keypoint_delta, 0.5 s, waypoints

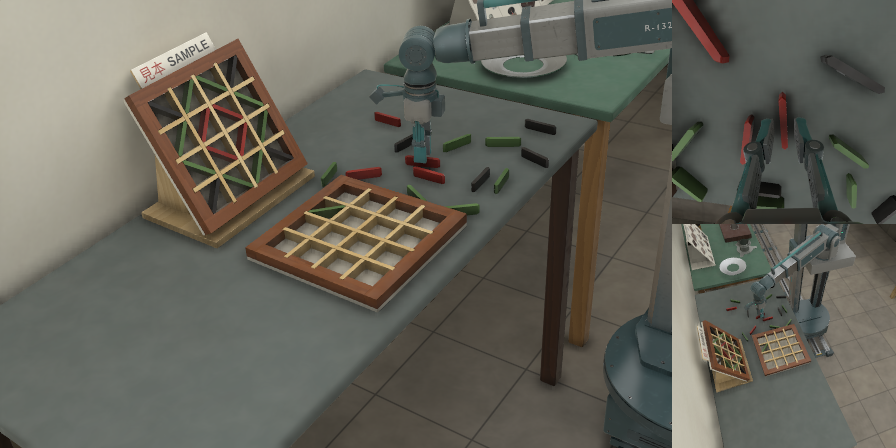R 101 875 1549, 0 100 0, 34 0 94, 24. Camera 910, -5 56 83, 100 9 0

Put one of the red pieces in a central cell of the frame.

R500513500508499522491499478
